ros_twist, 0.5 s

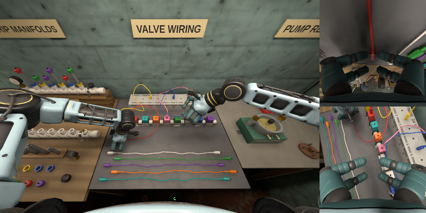R 437 -114 190, 15 57 -81, 97 -26 0, 22, tips 19 -19 109, 19 19 109, -19 19 109, -19 -19 109. L 373 245 11, -9 48 -88, -98 -18 0, 15, tips 19 16 109, 19 -16 109, -19 -16 109, -19 16 109. Base. Head 0 49. Camera 132 0 590, 66 0 -75, 0 -100 0

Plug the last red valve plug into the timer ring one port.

right_twist: {linear: {x: -0.001, y: 0.000, z: 0.000}, angular: {x: 0.00, y: 0.00, z: 0.00}}
right_gripper: {position: 0.022}
right_thumb: {thumb_x: 0.000, thumb_y: 0.000, thumb_z: 0.000}
right_index: {index_x: 0.000, index_y: 0.000, index_z: 0.000}
right_middle: {middle_x: 0.000, middle_y: 0.000, middle_z: 0.000}
right_ring: {ring_x: 0.000, ring_y: 0.000, ring_z: 0.000}
left_twist: {linear: {x: 0.000, y: 0.000, z: -0.012}, angular: {x: 0.00, y: 0.00, z: 0.00}}
left_gripper: {position: 0.016}
left_thumb: {thumb_x: 0.000, thumb_y: 0.000, thumb_z: 0.000}
left_index: {index_x: 0.000, index_y: 0.000, index_z: 0.000}
left_middle: {middle_x: 0.000, middle_y: 0.000, middle_z: 0.000}
left_ring: {ring_x: 0.000, ring_y: 0.000, ring_z: 0.000}
cmd_vel: {linear: {x: 0.000, y: 0.000}, angular: {z: 0.000}}
head: {pan: 0.00, tilt: 0.00}
